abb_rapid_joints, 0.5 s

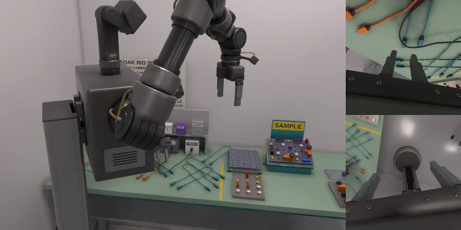R joints 153 -4 -135 101 -28 53 -161, 456 -29 559, 0 0 -100, 0 -100 0, 110. L joints 78 20 133 83 74 -3 78, 379 469 80, 4 -41 -91, 100 8 0, 30. Torso joints 921. Base. Camera -119 -993 883, 33 88 -33, 94 -35 0
T_ROB_R: MoveAbsJ [152.9,-3.8,-135.2,101.0,-27.9,53.3,-160.5], vmax, fine, tool0;
T_ROB_R: g_MoveTo 110.0;
T_ROB_L: MoveAbsJ [77.6,19.8,132.8,83.0,74.2,-2.7,78.0], vmax, fine, tool0;
T_ROB_L: g_MoveTo 29.8;
Set_torso [920.6];
Set_base [0.0,0.0,0.0];

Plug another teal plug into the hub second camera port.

T_ROB_R: MoveAbsJ [152.9,-3.8,-135.1,101.0,-27.9,53.3,-160.4], vmax, fine, tool0;
T_ROB_L: MoveAbsJ [74.9,16.0,136.4,82.8,70.8,-6.5,80.7], vmax, fine, tool0;
T_ROB_L: g_MoveTo 22.8;
Set_base [0.1,0.0,0.0];
